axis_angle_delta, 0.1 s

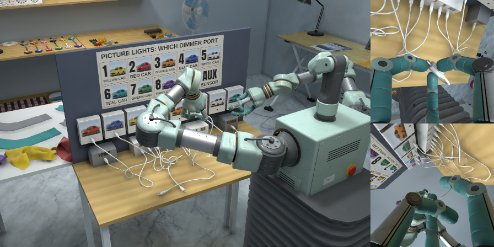R 496 -2 224, 40 80 -46, -90 23 -38, 31, tips 0 29 103, 18 11 146, -19 10 146. L 495 181 233, 34 -36 -87, 59 -64 50, 15, tips 0 16 132, 13 -8 132, -13 -7 132. Base. Camera -650 927 924, 76 -46 -47, -51 -86 0

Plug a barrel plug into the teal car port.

right position: 0.0 0.0 0.0; gripper: 3.2; thumb: 0.0 0.0 -0.1; index: 0.0 0.0 0.0; middle: 0.0 0.1 0.0
left position: 1.2 -2.9 -1.3; rotation: -0.46 -0.37 -0.81 8.0; gripper: 0.0; thumb: 0.0 -0.2 -0.1; index: -0.1 0.3 -0.1; middle: 0.0 0.2 0.0
base: 0.0 0.0 0.0
